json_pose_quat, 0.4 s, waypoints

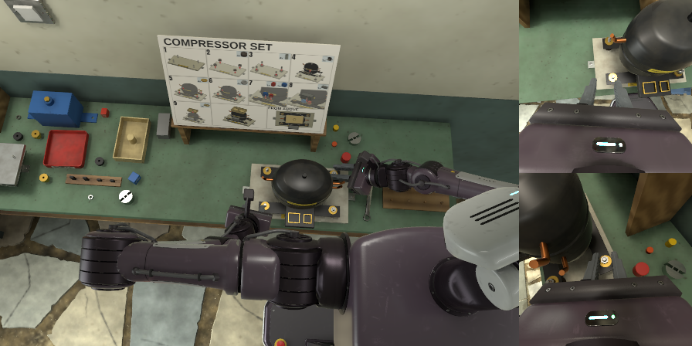R 432 71 60, 25 70 -67, 94 -33 0, 21. L 292 305 130, 56 -10 -82, -17 -98 0, 32. Base. Camera -15 275 1339, 32 2 -95, 5 -100 0
{"right": {"position": [0.432, 0.071, 0.060], "rotation": [0.235, -0.744, -0.529, -0.334], "gripper": 0.021}, "left": {"position": [0.292, 0.305, 0.130], "rotation": [0.028, 0.951, -0.082, 0.298], "gripper": 0.032}, "base": [0.000, 0.000, 0.000]}

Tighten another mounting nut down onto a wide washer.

{"right": {"position": [0.431, 0.071, 0.060], "rotation": [0.248, -0.723, -0.558, -0.323]}}
